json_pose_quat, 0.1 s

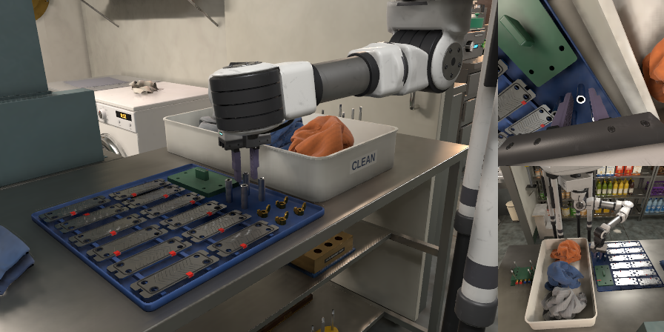R 599 -26 54, 0 0 -100, -67 -74 0, 30. Base. Camera 205 821 403, 39 -86 -33, -91 -40 -3
{"arm": {"position": [0.599, -0.026, 0.054], "rotation": [0.001, -0.933, 0.359, 0.000], "gripper": 0.030}, "base": [0.000, 0.000, 0.000]}

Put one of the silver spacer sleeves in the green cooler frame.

{"arm": {"position": [0.599, -0.026, 0.055], "gripper": 0.010}}
